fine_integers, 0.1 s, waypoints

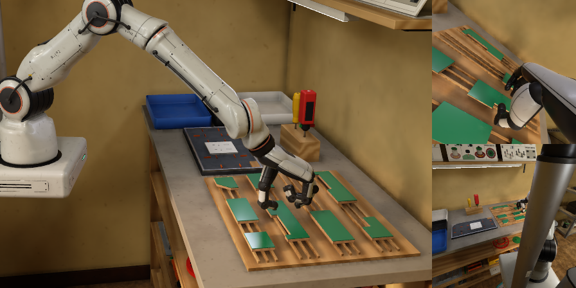R 754 -188 43, 0 1 -100, 98 20 0, 25, tips 23 34 155, 24 99 157, 9 62 106, -14 57 94, -30 55 85. Base. Camera 531 -1602 726, 3 94 -34, 100 -2 3
75441,-18807,4331,-19835,-24319,-72,2549,2327,3397,15465,2371,9945,15662,872,6208,10562,-1420,5698,9352,-3044,5497,8457,0,0,0

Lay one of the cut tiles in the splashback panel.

75376,-18894,3888,-20052,-24194,25,2594,2330,3359,15467,2353,9916,15631,869,6177,10574,-1433,5703,9352,-3010,5502,8462,-5,-2,-2
